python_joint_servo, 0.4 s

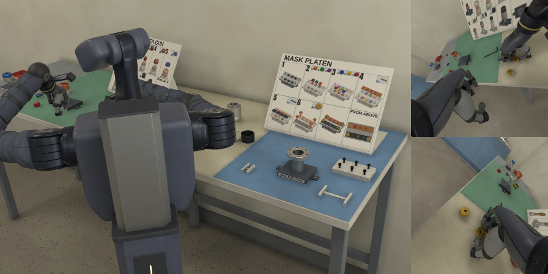R joints 78 -1 -72 49 69 -58 0, 679 101 -1, 0 0 -100, 68 73 0, 24, tips 17 20 107, 16 74 107, 6 44 74, -10 40 66, -21 39 59. L joints 73 52 -52 100 64 -83 29, 600 271 121, 0 0 -100, -99 17 0, 26, tips 16 -18 107, 16 -76 108, 6 -43 74, -10 -40 66, -21 -39 59. Torso joints 555. Base. Camera -1040 -32 785, 88 -13 -45, -17 -98 -5
right.servo_j([1.360, -0.021, -1.256, 0.848, 1.199, -1.016, 0.002])
right.gripper.move(0.024)
right.move_thumb(0.017, 0.020, 0.107)
right.move_index(0.016, 0.074, 0.107)
right.move_middle(0.006, 0.044, 0.074)
right.move_ring(-0.010, 0.040, 0.066)
right.move_little(-0.021, 0.039, 0.059)
left.servo_j([1.272, 0.915, -0.905, 1.738, 1.121, -1.456, 0.504])
left.gripper.move(0.026)
left.move_thumb(0.016, -0.018, 0.107)
left.move_index(0.016, -0.076, 0.108)
left.move_middle(0.006, -0.043, 0.074)
left.move_ring(-0.010, -0.040, 0.066)
left.move_little(-0.021, -0.039, 0.059)
torso.move(0.555)
base.move(0.000, 0.000, 0.000)

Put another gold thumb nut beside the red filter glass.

right.servo_j([1.360, -0.021, -1.256, 0.849, 1.198, -1.016, 0.002])
right.gripper.move(0.016)
right.move_thumb(0.017, 0.025, 0.107)
right.move_index(0.017, 0.067, 0.108)
left.gripper.move(0.027)
left.move_thumb(0.015, -0.018, 0.107)
left.move_index(0.016, -0.075, 0.108)
left.move_middle(0.007, -0.043, 0.074)
left.move_little(-0.021, -0.039, 0.060)
